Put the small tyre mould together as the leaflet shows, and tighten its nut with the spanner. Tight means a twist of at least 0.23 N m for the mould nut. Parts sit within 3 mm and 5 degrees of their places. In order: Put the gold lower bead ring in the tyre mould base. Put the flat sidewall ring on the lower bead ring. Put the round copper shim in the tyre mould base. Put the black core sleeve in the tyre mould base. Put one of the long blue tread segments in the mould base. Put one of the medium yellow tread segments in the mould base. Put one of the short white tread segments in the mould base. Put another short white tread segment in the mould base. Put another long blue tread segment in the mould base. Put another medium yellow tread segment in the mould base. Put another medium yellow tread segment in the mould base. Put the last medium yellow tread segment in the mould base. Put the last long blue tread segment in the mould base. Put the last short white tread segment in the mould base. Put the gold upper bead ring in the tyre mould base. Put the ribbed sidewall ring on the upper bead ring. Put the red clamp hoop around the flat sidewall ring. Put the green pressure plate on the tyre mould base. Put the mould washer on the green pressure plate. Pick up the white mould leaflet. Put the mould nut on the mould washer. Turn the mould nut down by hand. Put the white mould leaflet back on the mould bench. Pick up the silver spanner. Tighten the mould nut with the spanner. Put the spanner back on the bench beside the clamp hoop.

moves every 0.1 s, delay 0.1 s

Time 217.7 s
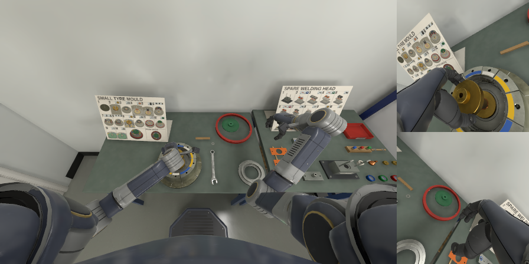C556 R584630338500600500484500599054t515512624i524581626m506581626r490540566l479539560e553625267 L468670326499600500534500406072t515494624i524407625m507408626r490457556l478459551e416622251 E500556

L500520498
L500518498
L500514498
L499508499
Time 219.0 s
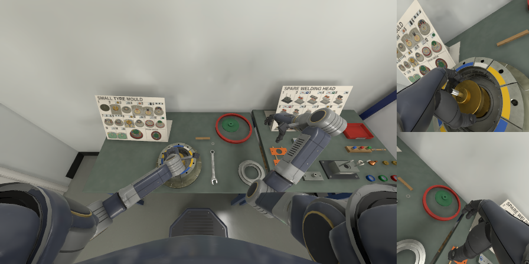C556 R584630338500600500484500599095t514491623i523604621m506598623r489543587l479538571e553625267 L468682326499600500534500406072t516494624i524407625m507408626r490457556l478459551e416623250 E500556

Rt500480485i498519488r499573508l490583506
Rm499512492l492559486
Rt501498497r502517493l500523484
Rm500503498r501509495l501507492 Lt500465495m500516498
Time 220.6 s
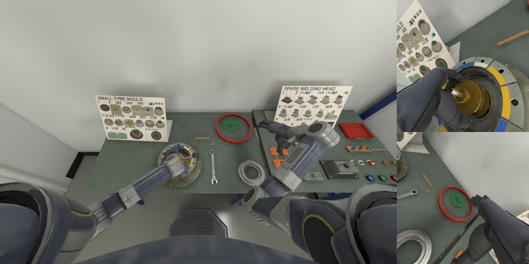C556 R582645332500600500455500589096t515464607i521629608m504629609r488630606l469624584e549626262 L468683326499600500534500406076t515497624i525406625m507406625r490457556l478459551e416623250 E500556

R492553474500469500500 L499497499t500507499i500494500m500494500r500501501l500501501
R492553475501469501500 L494489500t500513499i499491499m500488500r500502504
R492552475501470501500 L486480503500501500500t500510500m500493500l501502505
R493548477500469500500 L474477506500507500500t500505500i499499500m499499500r500501507l501501504
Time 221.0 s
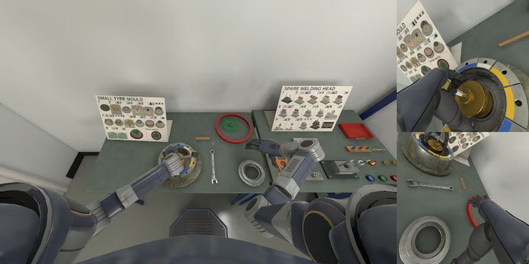C556 R578669321499600501419499559096t515465607i521629608m504629609r488630606l469624584e550628255 L466679327499600500534500406096t515507624i524397625m507396626r490459559l478460552e415622251 E500556

R493542480500470500500 L463479508500512500500i500502501
R494535485501481500500 L454481509500514500500r500500504l500500502
R496528489501492499500 L448481510500515499500t500499500r500500502
R498516493 L446481511500516499500l500500502e452451498
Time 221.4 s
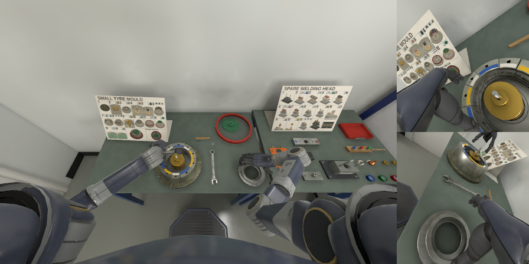C556 R576687313498600501404498527096t515465607i521629608m504629609r488630606l469624584e552628255 L449670331499600500516500401096t515509624i524397625m506398626r490460565l478461556e399612250 E500556

L446482512500516499500r500500501e456445502
R501499499500500500500e498499504 L448483512499516499500l500500502e462438507
L450485511499516499500e469432513
L459490509500512500500e480442515
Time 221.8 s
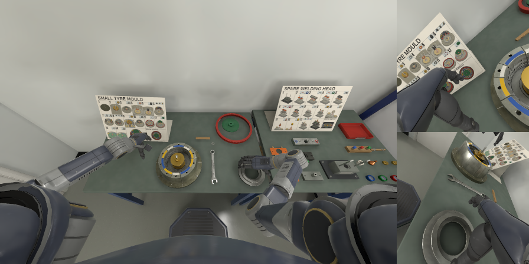C556 R576690312499600501403499526096t515465607i521629608m504629609r488630606l469624584e552628256 L425663336500600499491499400096t515508624i524398625m506398626r490460566l478461559e379588251 E500556

L469496507501506500500l501500501e491461515
L484498503
hold
L501500498500500500500
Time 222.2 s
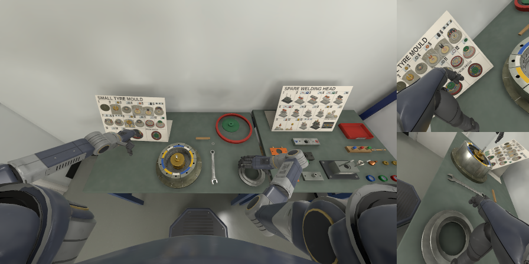C556 R576690312499600501404499526096t515465607i521629608m504629609r488630606l469624584e552628255 L414661339500600500482500402096t515508624i524398625m506398626r490460566l479461560e374569256 E500556

L501500499
hold
hold
hold
